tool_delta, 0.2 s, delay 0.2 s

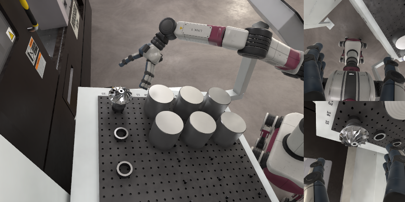R -125 603 672, -68 58 -45, 65 19 -74, 126, tips 0 -76 145, 23 74 147, 0 74 146, -23 74 146. L 577 497 308, 0 100 0, -82 0 57, 126, tips 0 76 145, 23 -74 147, 0 -74 147, -23 -74 147. Camera 1836, -6 76 65, 100 8 0

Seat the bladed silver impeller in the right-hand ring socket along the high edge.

done
